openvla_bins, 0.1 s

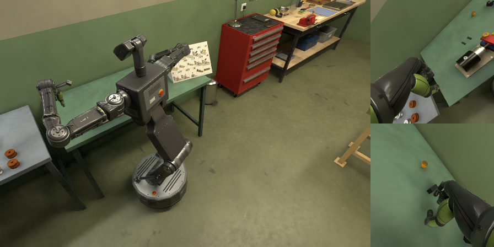R -370 -422 1928, 0 70 71, -88 -34 33, 26, tips 16 18 106, 16 75 108, 6 44 74, -10 40 66, -22 39 59. L -744 -125 1285, 0 70 71, 49 62 -61, 13, tips 15 -27 124, 15 -67 125, 6 -43 74, -10 -40 66, -21 -39 59. Base. Camera 1980, 0 -71 -71

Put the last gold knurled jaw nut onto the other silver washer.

136 120 142 128 133 132 70 128 128 128 128 128 128 128 128 128 128 128 128 128 128 128 128 128 128 128 128 128 35 128 128 128 128 128 128 128 128 128 128 128 128 128 128 128 128 128 128
